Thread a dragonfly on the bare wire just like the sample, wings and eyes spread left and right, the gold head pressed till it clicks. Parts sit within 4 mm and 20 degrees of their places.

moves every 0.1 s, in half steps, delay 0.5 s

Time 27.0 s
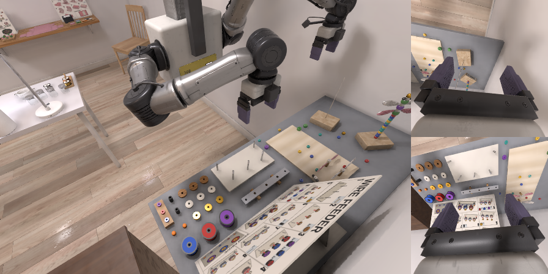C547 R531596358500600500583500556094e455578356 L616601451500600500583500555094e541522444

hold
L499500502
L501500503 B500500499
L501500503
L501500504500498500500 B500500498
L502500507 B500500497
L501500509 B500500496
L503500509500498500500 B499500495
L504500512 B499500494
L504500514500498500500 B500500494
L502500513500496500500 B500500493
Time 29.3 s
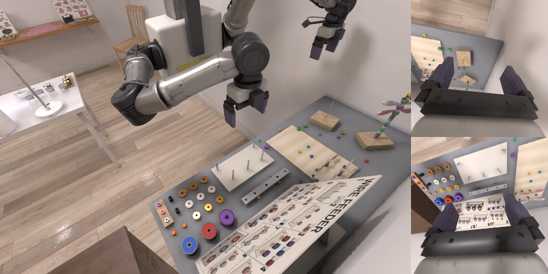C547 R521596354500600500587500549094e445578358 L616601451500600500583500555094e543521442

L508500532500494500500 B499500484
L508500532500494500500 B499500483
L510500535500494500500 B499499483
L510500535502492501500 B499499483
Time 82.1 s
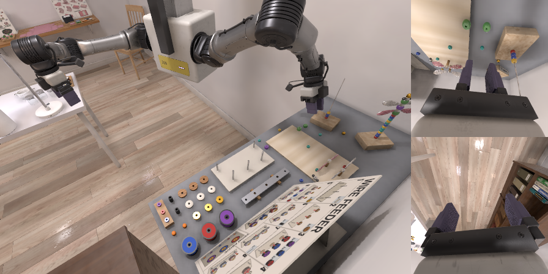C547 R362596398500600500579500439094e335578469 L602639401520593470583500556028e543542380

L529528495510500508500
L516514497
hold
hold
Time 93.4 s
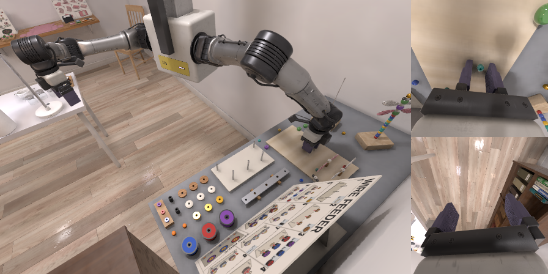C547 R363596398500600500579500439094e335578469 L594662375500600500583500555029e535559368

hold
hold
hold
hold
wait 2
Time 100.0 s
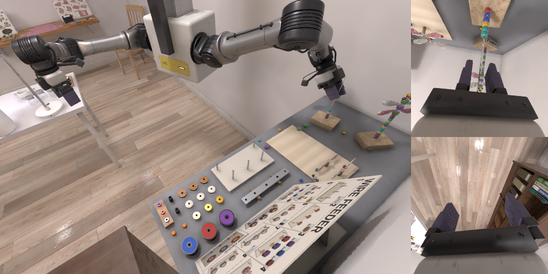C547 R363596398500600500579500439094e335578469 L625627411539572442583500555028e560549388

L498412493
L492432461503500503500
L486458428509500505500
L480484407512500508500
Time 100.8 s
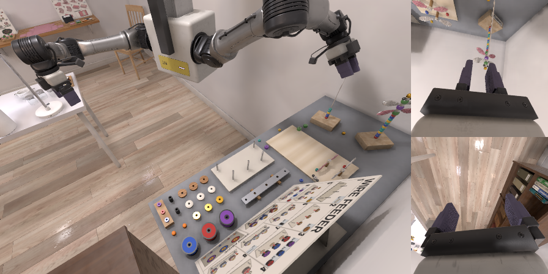C547 R363596398500600500579500439094e335578469 L624600405537574444583500555028e547538385

L478538406517500512500
L480544409517500512500
L479546411517500512500
L480550413517502512500
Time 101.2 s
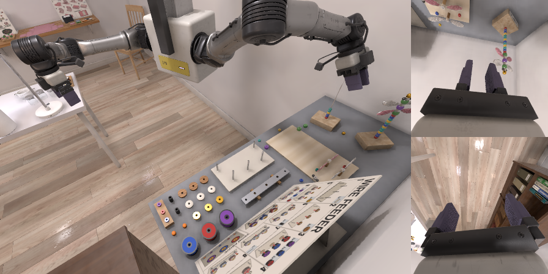C547 R363596398500600500579500439094e335578469 L619601383532583453583500556028e533539378

L480554413517502512500
L482558416517500512500
L481562418517500512500
L482564422518500510500
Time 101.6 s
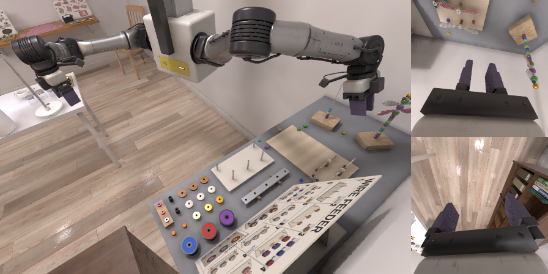C547 R363596398500600500579500439094e335578469 L614611360522592467583500556028e524548370

L482568427516500509500
L482572429515500511500
L484574434517500512500
L486578441517500512500
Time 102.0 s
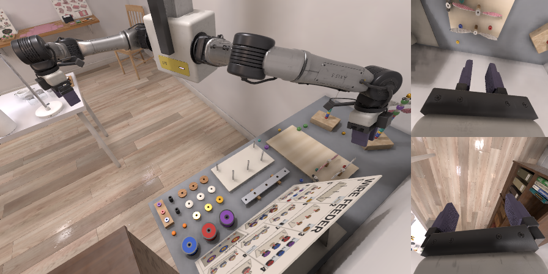C547 R363596398500600500579500439094e335578469 L610623344515596478583500555028e524557366

L487578449513500511500
L494564468506500506500
L499546485501500503500
L500524494
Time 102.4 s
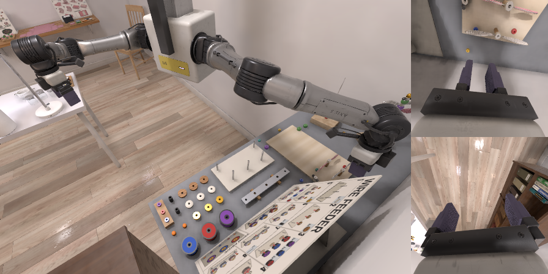C547 R362596398500600500579500439094e335578469 L605640325505600493583499555028e532576364

hold
hold
L498514499
L498528499
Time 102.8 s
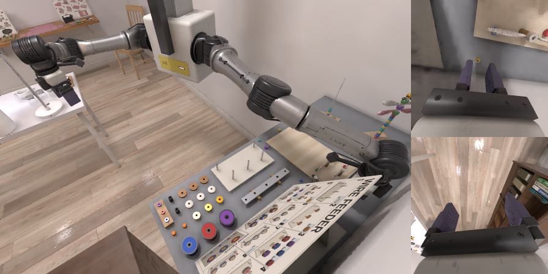C547 R363596398500600500579500439094e335578469 L604653318500600500583499556028e539587366

L500532500
L500526500
L500522500
L500518500
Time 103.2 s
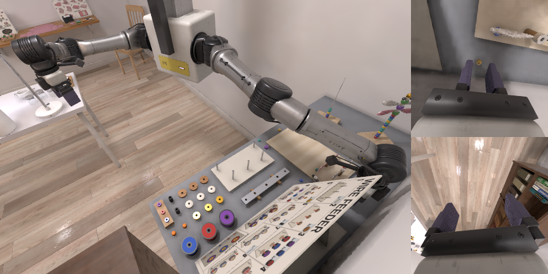C547 R363596398500600500579500439094e335578469 L604656317500600500583500555028e541590366

L502510501
hold
L500500500
L498500499500500500480
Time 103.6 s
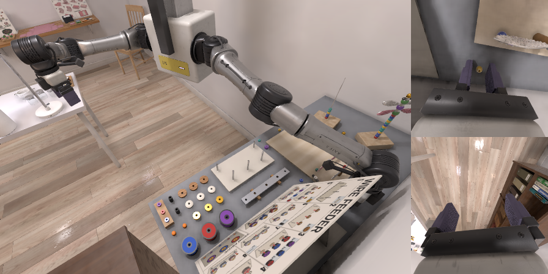C547 R363596398500600500579500439094e335578469 L603662317500600500583500555028e542594367

hold
hold
hold
hold
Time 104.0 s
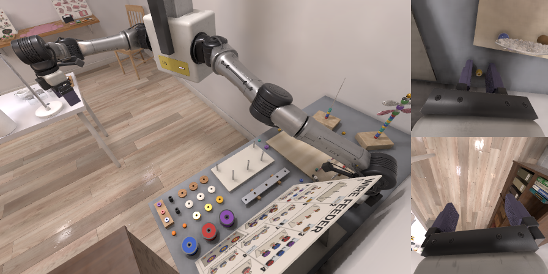C547 R363596398500600500579500439094e335578469 L604664317500600500583500555028e543596367

hold
hold
hold
hold
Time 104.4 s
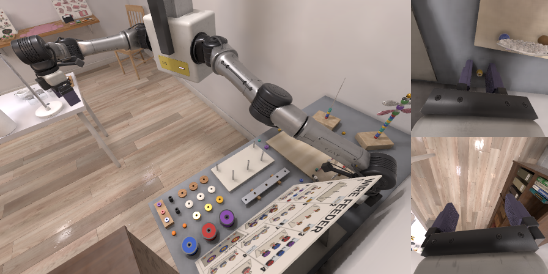C547 R363596398500600500579500439094e335578469 L603664317500600500583500555025e542595367

hold
L501482503
L503462505
L503438518
L507424536
L510420552
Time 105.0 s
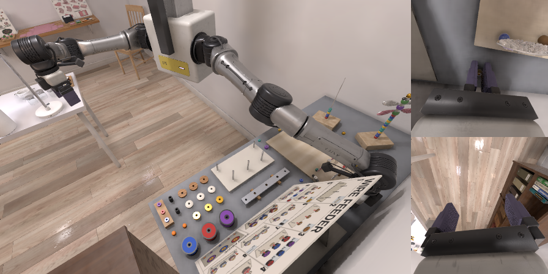C547 R363596398500600500579500439094e335578469 L603664317500600500583500555011e542595367

L514424566
L515430575
L516434579
L515438581
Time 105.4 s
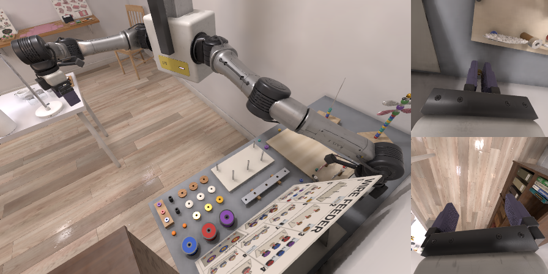C547 R363596398500600500579500439094e335578469 L604651322500600499583500555011e537585365

L516440583
L518444586
L519446589
L519448589
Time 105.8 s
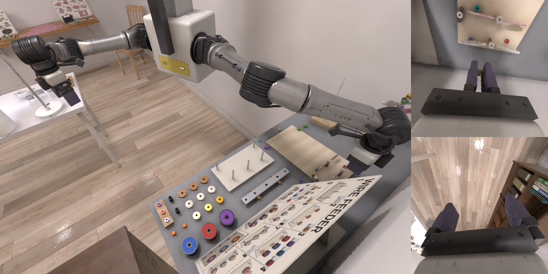C547 R363596398500600500579500439094e335578469 L607637335500600499583500555011e533575364

L519450589
L518454590
L518456592
L519458595
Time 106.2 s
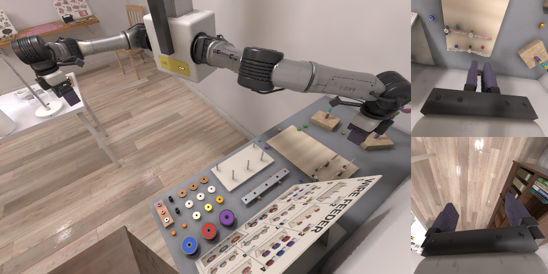C547 R363596398500600500579500439094e335578469 L611624354500600499583500555011e531565366

L519462595
L519466595
L521468595e539484523
L520474593e540488524
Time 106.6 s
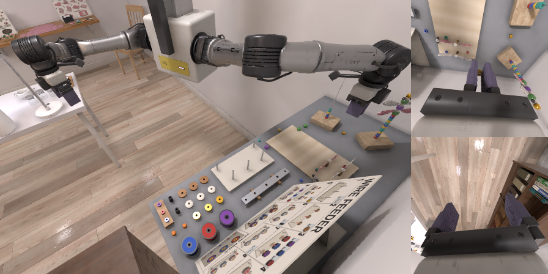C547 R363596398500600500579500439094e335578469 L615613373500600499583500555011e533558368

L519482589e540494524
L515494570
L508504545
L503504522
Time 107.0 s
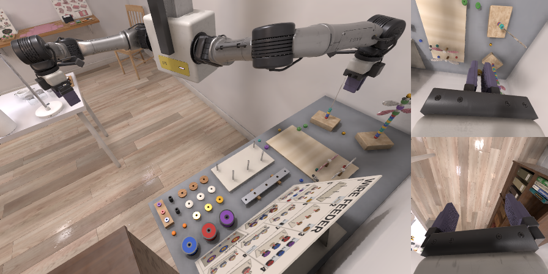C547 R363596398500600500579500439094e335578469 L619605395500600500583500555011e539554372

hold
hold
hold
L501502498
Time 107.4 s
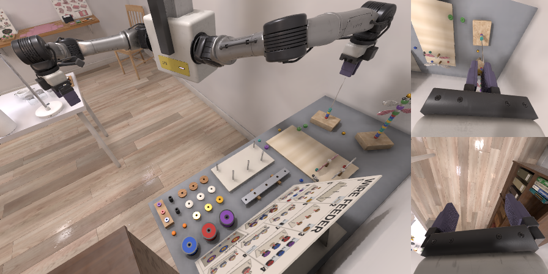C547 R363596398500600500579500439094e335578469 L623602412500600500583500555011e548552377

L501506498
L500508500
L500508500
L500510500
L500510500
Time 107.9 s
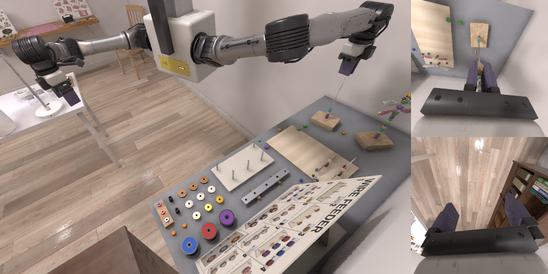C547 R363596398500600500579500439094e335578469 L623602414500600500583500555011e549553378

L500510500
L500510500
L500510500
L500510500
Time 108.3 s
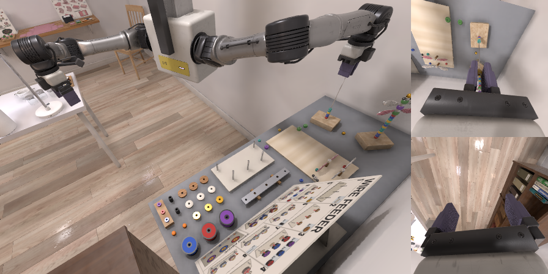C547 R363596398500600500579500439094e335578469 L623604413500600500583500555011e549553378

L500510500
L500510500
L500508500
L500504500
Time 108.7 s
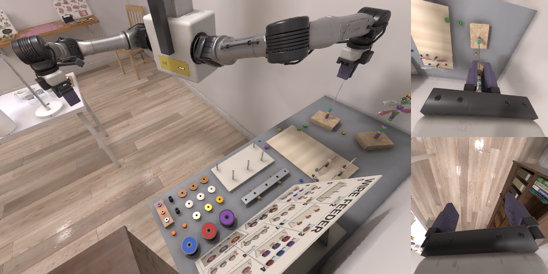C547 R363596398500600500579500439094e335578469 L623606413500600500583500555011e549554378

hold
hold
L500506500495500496500
L500512500488500492500
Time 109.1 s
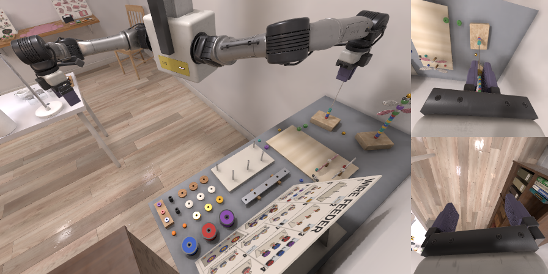C547 R363596398500600500579500439094e335578469 L623609413500600500583500555011e550554378

L500522500479500487500
L501528498472500482500
L501530498471500480500
L501530498469500479500
L501532498469500479500
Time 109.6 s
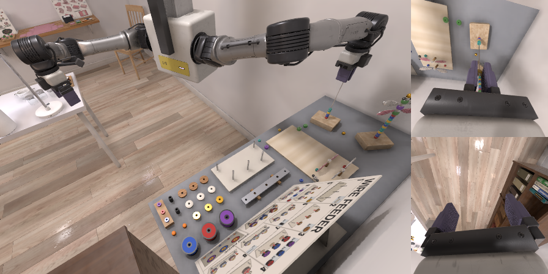C547 R363596398500600500579500439094e335578469 L623609413501600498583500555011e550554378

L501532498471500480500
L501532498470500482500
L501530498472500482500
L500528500479500487500
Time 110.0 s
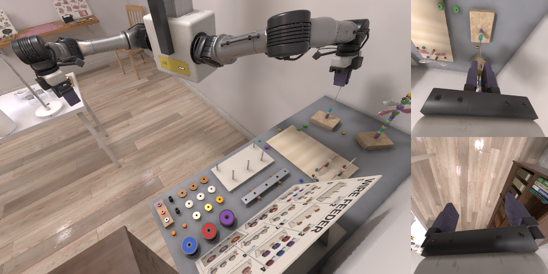C547 R363596398500600500579500439094e335578469 L623615413514597480583500555012e550551380

L500528500490500492517
L500518500497500497500
hold
hold
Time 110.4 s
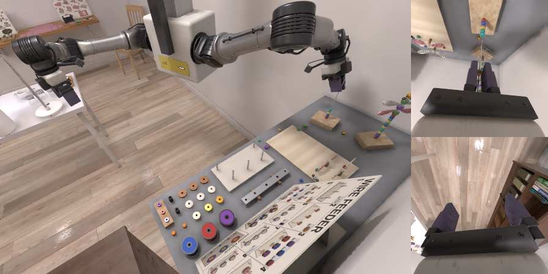C547 R363596398500600500579500439094e335578469 L623622413528586458583500555012e554548383

hold
hold
L500496500
L500480500
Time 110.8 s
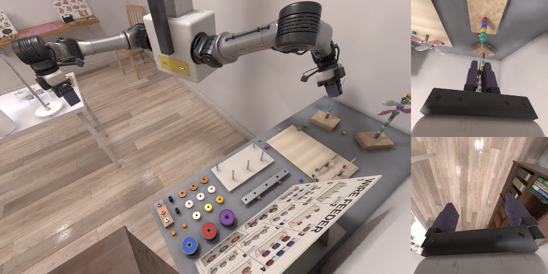C547 R363596398500600500579500439094e335578469 L623627413534579450583499555011e558550385

L500460500
L500434500
L501414498
L499404496
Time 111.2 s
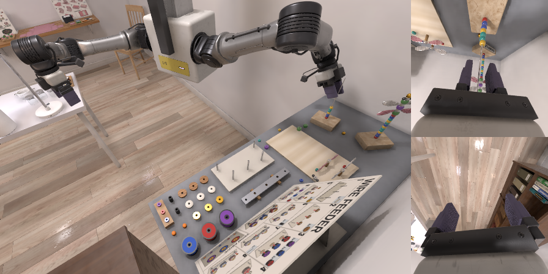C547 R363596398500600500579500439094e335578469 L623627413534579450583500556029e558550386

L495410490
L475436460
L454466428503500503500
L446494410505500504500
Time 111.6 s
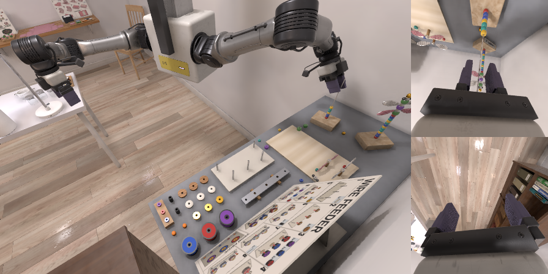C547 R363596398500600500579500439094e335578469 L623616413534579450583499556029e552545385

L444512408505502504500
L446524410505502504500
L447530413507500504500
L446538415507500504500
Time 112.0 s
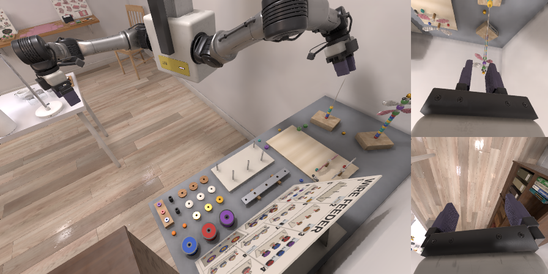C547 R363596398500600500579500439094e335578469 L621600409534580450583499556029e544539383

L448544415505500504500
L451550418505500504500
L451554420505500504500
L452558423505500504500
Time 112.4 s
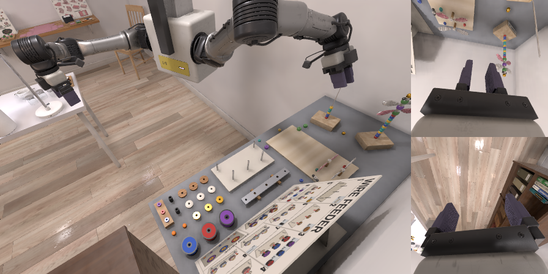C547 R363596398500600500579500439094e335578469 L609601389531582453584500555029e525538376

L453562425505500504500
L456566429505500504500
L458568431505502504500
L459572434505502504500
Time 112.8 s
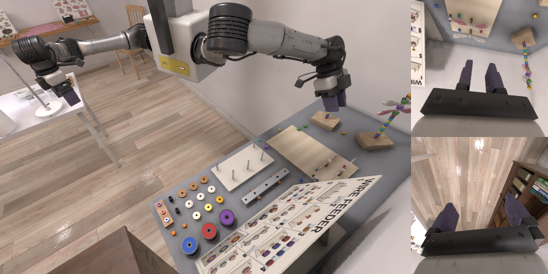C547 R363596398500600500579500439094e335578469 L596613368529586458583499555029e507545369

L459578438507500504500
L465582446507500504500
L473580455505500504500
L482566471
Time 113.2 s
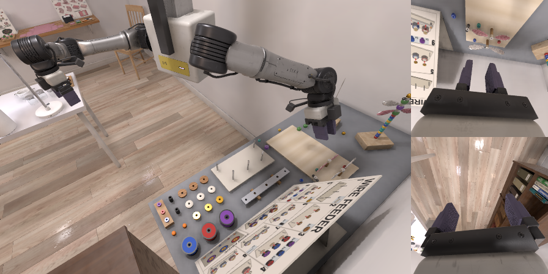C547 R363596398500600500579500439094e335578469 L586627352526588461583499555029e499554365

L491548484499500502500
L496526494
hold
hold
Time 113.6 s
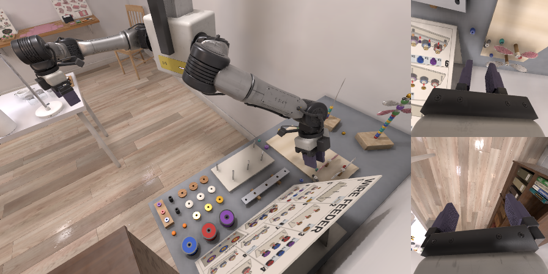C547 R362596398500600500579500439094e335578469 L578645338523591466583499555029e496564362

hold
L500514500
L502528501
L501530503
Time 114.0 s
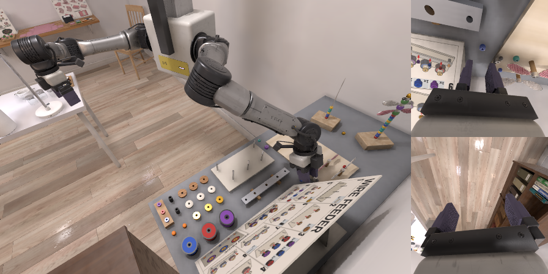C547 R363596398500600500579500439094e335578469 L576654335522591466583500555029e497568361

L499526502
L500522500
L500520500
L500512500
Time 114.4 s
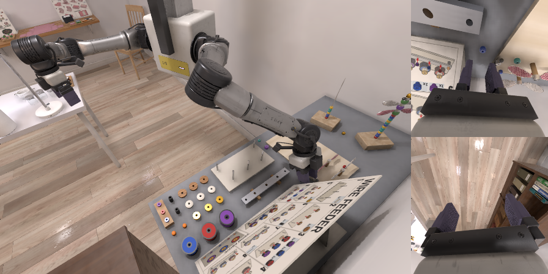C547 R363596398500600500579500439094e335578469 L576657335522591466583500555029e497571361

hold
hold
L500500500500500500480
hold
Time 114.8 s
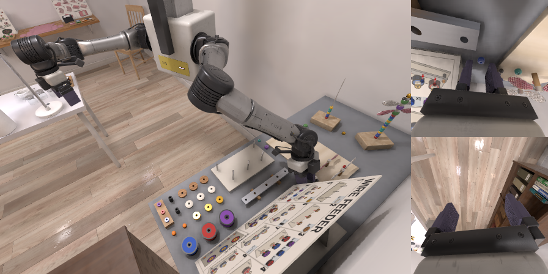C547 R363596398500600500579500439094e335578469 L576662335522591466583500555029e498574360

hold
hold
hold
hold
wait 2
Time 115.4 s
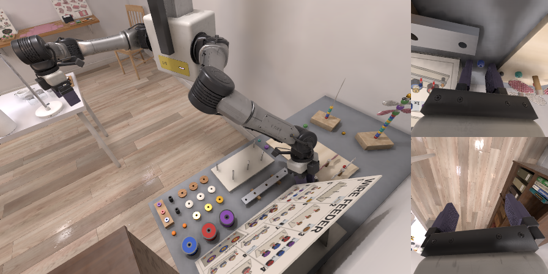C547 R363596398500600500579500439094e335578469 L576662335523591466583500555024e498574360

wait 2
L500480500
L503458503
L512436515
L522420530
L531416546
L537420554
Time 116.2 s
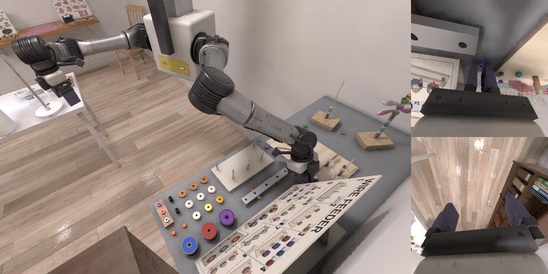C547 R363596398500600500579500439094e335578469 L576662335522591466583500555011e498574360

L542426563
L546430566
L547434568
L548438571
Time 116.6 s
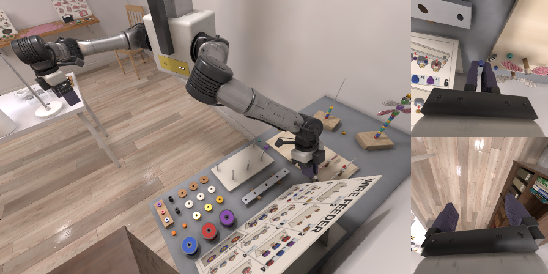C547 R363596398500600500579500439094e335578469 L579646340522591466583500555011e498563362

L549440573
L551442574
L553446575
L553450577
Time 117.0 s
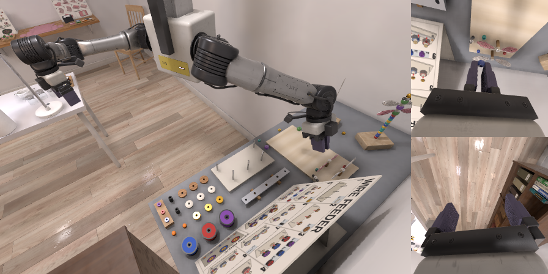C547 R363596398500600500579500439094e335578469 L588632352523591466583500555011e503556364

L553452577
L554454579
L556458580
L557462582
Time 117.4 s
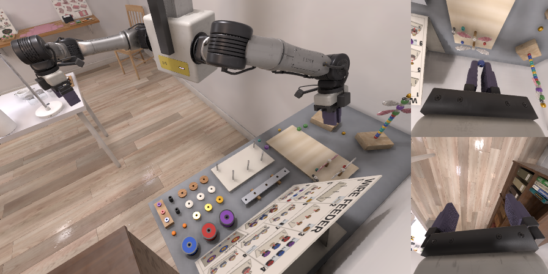C547 R363596398500600500579500439094e335578469 L598618368522591466583500555011e513549368

L555470582
L553478577
L541492560
L527502539
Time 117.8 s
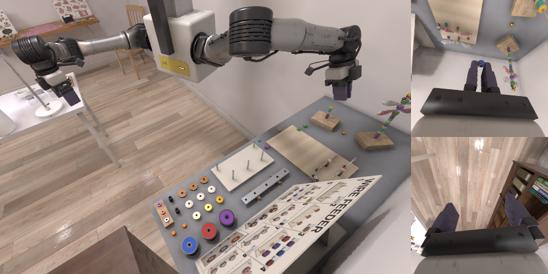C547 R363596398500600500579500439094e335578469 L612606388522591466583500555011e530545373

L513504519
hold
hold
hold
